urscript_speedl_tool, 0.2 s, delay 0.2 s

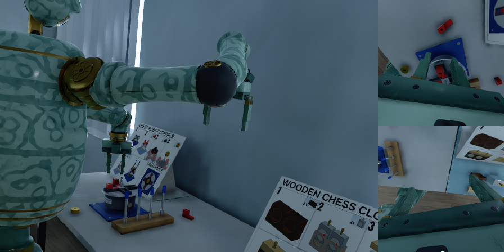R 114 126 1056, 0 100 0, 84 0 -55, 110. L -250 398 1450, 0 100 0, 100 0 7, 40. Base. Camera 528, 1 13 99, 100 -10 0

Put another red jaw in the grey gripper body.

speedl(in_tool([0.000, 0.000, 0.000, 0.00, 0.00, 0.00]), a=5) # right
rq_move(0) # right
speedl(in_tool([0.052, -0.017, 0.054, 0.01, -0.01, 0.71]), a=5) # left
rq_move(161) # left
set_base([0.000, 0.000, 0.00])
